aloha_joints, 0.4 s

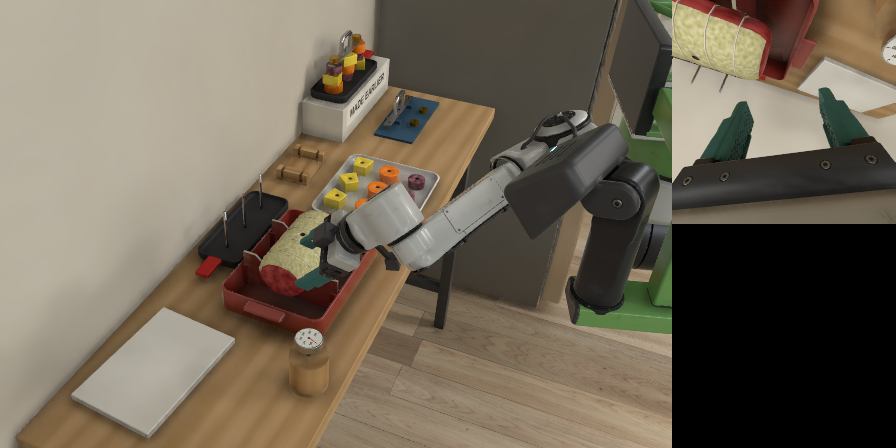R joints 90 76 -118 130 18 -68 50, 784 -230 1068, 62 -26 -74, -4 93 -36, 72. Torso joints 579. Base. Camera 641 740 1903, 8 -79 -61, -99 -11 2
[1.572, 1.325, -2.057, 2.276, 0.322, -1.191, 0.868, 0.77, 0.579, 0.000, 0.000, 0.000]

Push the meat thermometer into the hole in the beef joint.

[1.503, 1.236, -1.970, 2.369, 0.453, -1.428, 1.110, 0.77, 0.579, 0.000, 0.000, 0.000]
